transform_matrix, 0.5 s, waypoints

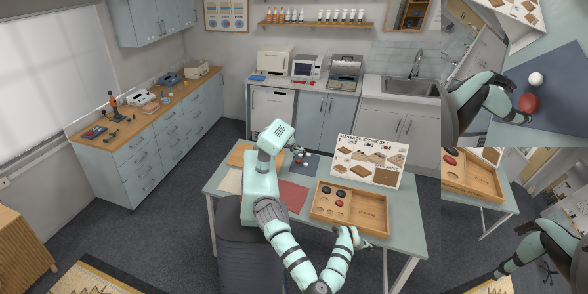R 453 -214 188, 0 0 -100, 94 35 0, 81, tips 13 -10 103, 18 89 104, 3 90 105. L 343 672 56, 0 0 -100, -96 -27 1, 58, tips 13 -4 105, 17 -74 106, 3 -74 105. Base. Camera -28 -966 1296, -11 81 -57, 99 9 -6
right matrix: -0.345 0.938 0.001 0.453 0.938 0.345 -0.001 -0.214 -0.001 0.001 -1.000 0.188; gripper: 0.081; thumb: 0.013 -0.010 0.103; index: 0.018 0.089 0.104; middle: 0.003 0.090 0.105
left matrix: 0.269 -0.963 -0.005 0.343 -0.963 -0.269 -0.003 0.672 0.001 0.005 -1.000 0.056; gripper: 0.058; thumb: 0.013 -0.004 0.105; index: 0.017 -0.074 0.106; middle: 0.003 -0.074 0.105
base: 0.000 0.000 0.000

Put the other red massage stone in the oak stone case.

right matrix: -0.346 0.938 0.002 0.453 0.938 0.346 -0.001 -0.214 -0.001 0.001 -1.000 0.188
left matrix: 0.269 -0.963 0.001 0.342 -0.963 -0.269 0.001 0.671 -0.001 -0.002 -1.000 0.034; gripper: 0.048; thumb: 0.013 -0.009 0.105; index: 0.017 -0.070 0.106; middle: 0.003 -0.068 0.105
